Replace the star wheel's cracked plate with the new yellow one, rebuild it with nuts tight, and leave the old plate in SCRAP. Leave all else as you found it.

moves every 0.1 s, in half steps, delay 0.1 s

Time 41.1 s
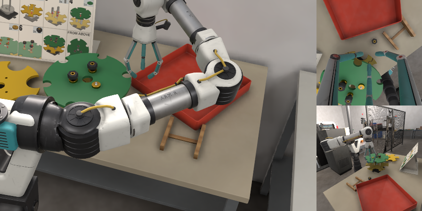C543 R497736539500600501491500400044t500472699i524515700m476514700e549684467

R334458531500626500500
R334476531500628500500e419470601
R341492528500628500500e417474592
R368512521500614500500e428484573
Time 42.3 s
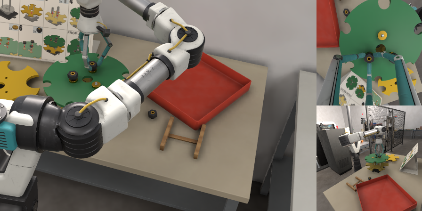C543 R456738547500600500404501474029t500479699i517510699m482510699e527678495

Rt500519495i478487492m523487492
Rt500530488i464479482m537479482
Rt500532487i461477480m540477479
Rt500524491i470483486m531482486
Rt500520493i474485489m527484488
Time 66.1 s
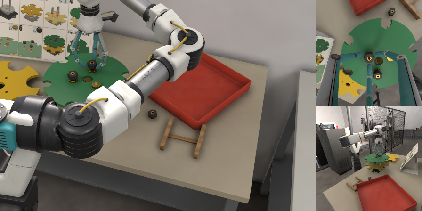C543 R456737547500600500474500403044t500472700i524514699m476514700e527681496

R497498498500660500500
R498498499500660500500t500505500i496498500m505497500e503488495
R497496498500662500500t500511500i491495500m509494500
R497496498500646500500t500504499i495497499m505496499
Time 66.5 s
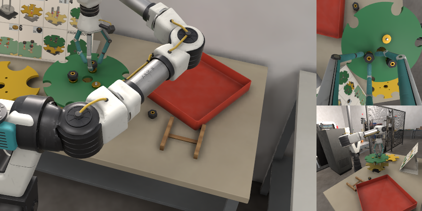C543 R456737547500600500408500460038t500475700i522513699m479513700e527679496

R497498498500612500500t500509496i489493496m512493495
R497498498500550500500t500515494i482490493m519489492
R497498498500470500500
R498496496500404500500t500510497i488495496m511491495
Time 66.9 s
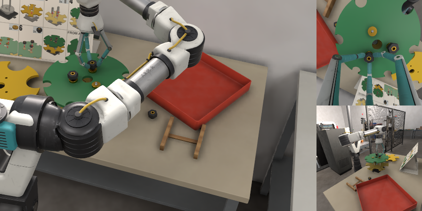C543 R455737547500600500401500513026t500480698i517509698m484510698e526677495

R498496496500364500500i488494496m512492495
R498496499500346500500i488493496m514492495e503508499
R498494499500340500500t500511497
R498494499500340500500i487492495m515492494
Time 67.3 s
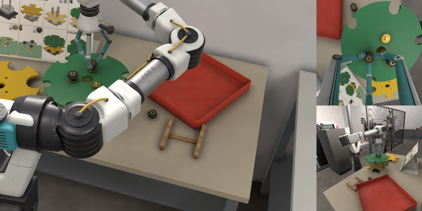C543 R456737547500600500417500444027t500479698i516510698m483509698e527679496

R497494498500340500500i487491495m516491494
R497494498502340501500t500512496i485490494m517490493
R497494498502338501500t500514496i483489493m519489493
R497494498502338501500t500515495i481489492m520488492
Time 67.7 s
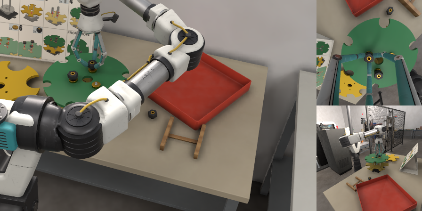C543 R456737547499600500491500400026t500480698i516510698m483510698e526681496

R496494500500338500500e499506502
R494494499500338500500
R495494497502338501500
R495494497502338501500
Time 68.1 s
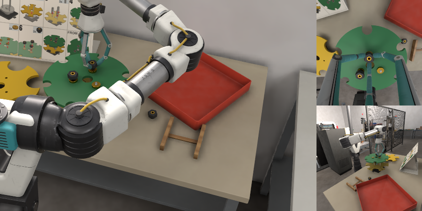C543 R456737547500600499580500440026t500480698i516510698m484510698e526682497

R495494497502338501500
R495494497500338500500
R495492497500338500500t500514496i482487492e499506502
R495492497500340500500e500500500
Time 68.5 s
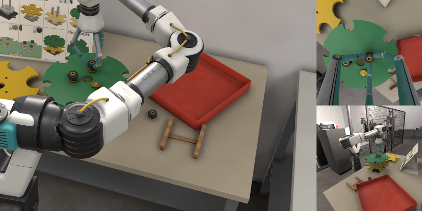C543 R456737547500600499599500514026t500481697i516510698m483510698e526684497

R495492497500340500500
R495492497500338500500
R496492495499338502500e506494494
R496492495499338502500e508482491
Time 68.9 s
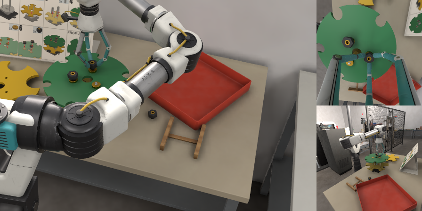C543 R456737547501600499551500586026t500480698i516510698m483510698e525684497

R498492496499338502500
R498492496500346500500
R498494496500364500500
R498500499500394500500
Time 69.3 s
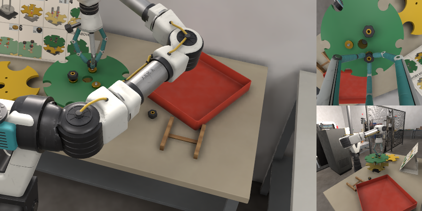C543 R455736547500600500467500594026t500480698i516509698m484510698e526682497

R498500499500434500500
hold
hold
hold
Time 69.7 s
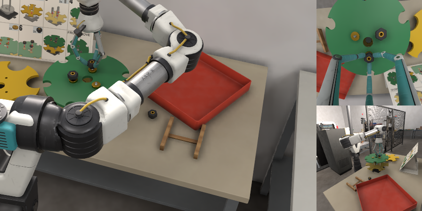C543 R455736547500600500435500576026t500480698i516509698m484510698e526683497

hold
R499478497
R500460496500506500500
R517446487500534500500t500514496i481489492m519487492
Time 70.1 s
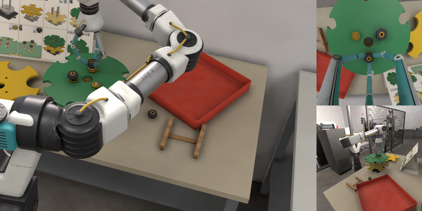C543 R456735547500600500434500575026t500480698i516509698m484510698e526683497

R535446477500566500500e527472470
R559458463500602500500e547470449
R574474454500628500500e561462429
R584490450500644500500e566474421
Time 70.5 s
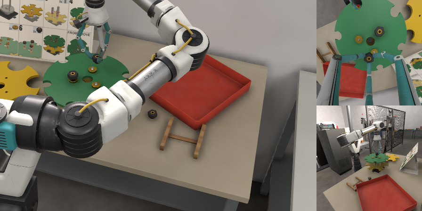C543 R462728543500600500467500594026t500480698i516509697m483510698e529678493

R586502446498650499500e565488418
R586508446498652499500
R586514446498652499500
R585520448500654500500
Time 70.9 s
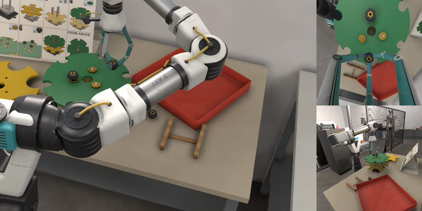C543 R476728535500600499547501588026t500480698i516509697m483510698e540675480

R584526450500654500500
R582532449498654499500
R578538451498654499500
R574548454498654499500
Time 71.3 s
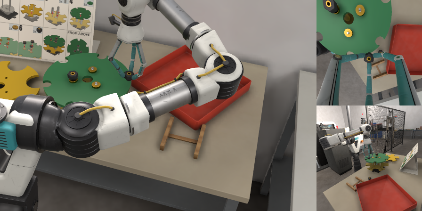C543 R492734526499600499599501511026t500480698i516509697m483510698e550680463

R567558458499652497500
R557570464499650497500e530522422
R544582470501644498500e523520430
R528592480501614498500e517526448
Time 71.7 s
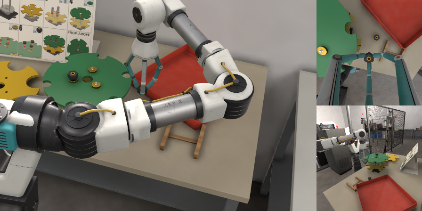C543 R501743521500600499581500441026t500480698i516509697m483510698e554683453

R515600486500578500500e513534463
R507612492500542500500
R502620497
R499624497
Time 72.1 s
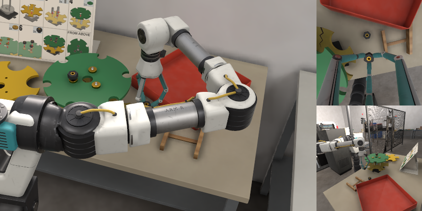C543 R504760519499600499549500413026t500480698i516509697m483510698e556688448

R498620496
R497598498
R497572498
R498542499
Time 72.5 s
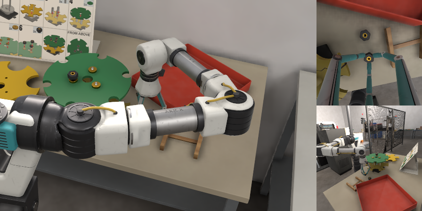C543 R505780519500600499548500412026t500480698i516509697m483510698e556694448

R498522499t500510497i486491494m515490494
Rt500503499i495497498m505497498
Rt500499500i501500500m499500500
Rt500499500i501501500m499501500
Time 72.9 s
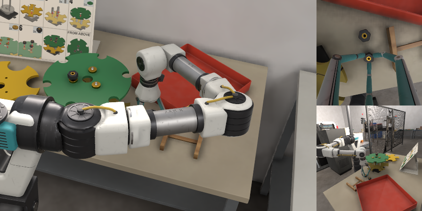C543 R505783519499600500548500412027t500479698i517509697m483510698e556695448

Rt500499500i501501500m499501500
Rt500498500i502501500m498501500
Rt500497500i502501500m497501500
Ri503502500m497502500
Rt500498501i504502501m497502501
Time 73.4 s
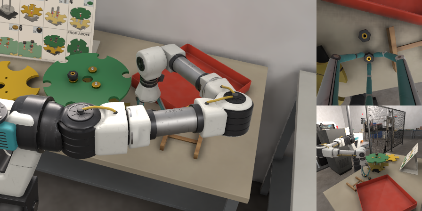C543 R505783519499600500548500412035t500475698i520511698m479512699e556695448

R497488498t500498501i504502501m497502501
R497470498t500498501
R497440498i502501501
R498408499t500499500
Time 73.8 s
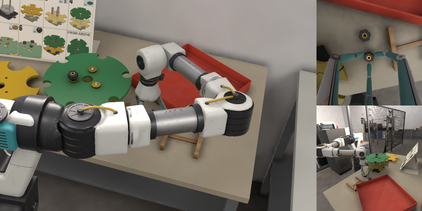C543 R505781519500600500548500412042t500473699i524513699m476514699e556694448

R497386498t500499500
R497372498e503464490
R495366497500504500500
R491360499500510500500
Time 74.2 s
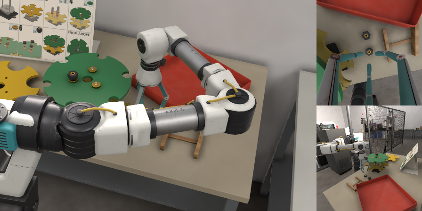C543 R504763519499600500548501412043t500472699i525514699m476514699e557691447

R473362502498532499500
R441366509498564499500
R404382517498592499500
R372404526498608499500e455444602
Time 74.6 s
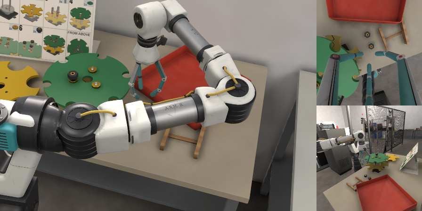C543 R499741520499600501527501404043t500472699i525514699m476514699e555684451

R350428529498614499500e442440617
R339450532498616499500e430442621
R332466532500618500500e419446619
R329478533500618500500
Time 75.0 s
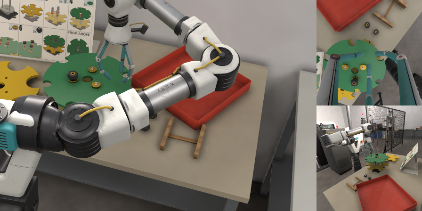C543 R476730525500600500466500406043t500472699i525514699m476514699e546674470

R332490532502618501500
R341504528502618501500
R367522523502606501500
R407540514501582503500
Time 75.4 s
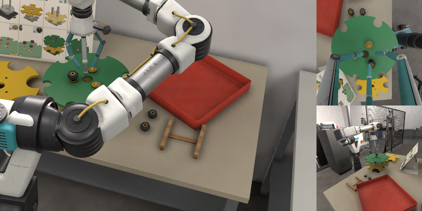C543 R450729531501600500416501446043t500472699i525514699m476514699e530666489

R446548508501554503500
R476548502501530503500e491512511
R489534498t500505500i495497500m505497500e501510503
Rt500511500i490495500m509495500
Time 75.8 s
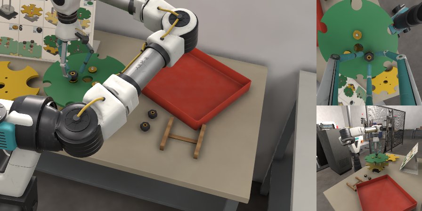C543 R441737532500600500403500474043t500472699i525514699m476514699e522667496

R497506498500502500500t500507498i490495497m510494497
Rt500499500i499500500m501500500
Rt500505499i495497499m506496498
Rt500518495i479488493m521488492
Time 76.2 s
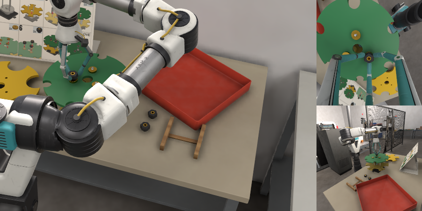C543 R441738532500600500403500475030t500477699i518511699m482511699e522667497

R497498498500498500500t500530489i465479483m536479483
Rt500533487i461477479m540477479
R497498498t500524491i469482486m531482486
Rt500522493i473484488m528483488
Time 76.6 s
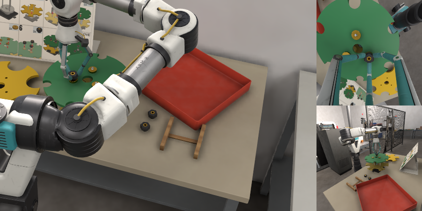C543 R441738532500600500403500475025t500481698i516509699m484510699e522667497

R497498498501492498500
R497498498501452498500
R497498498500404500500
R497498498500368500500
R497498498500350500500t500524492i471482487m531483487
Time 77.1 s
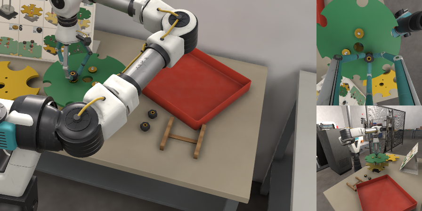C543 R441738532500600500411500455025t500480698i516510699m484509699e522668497

R497498498500344500500t500527490i467480484m535481484
R497498498500342500500t500530488i463478481m538479481e506522501
R497498498500342500500t500532488i461477480m539478480
R497498498500340500500t500531488
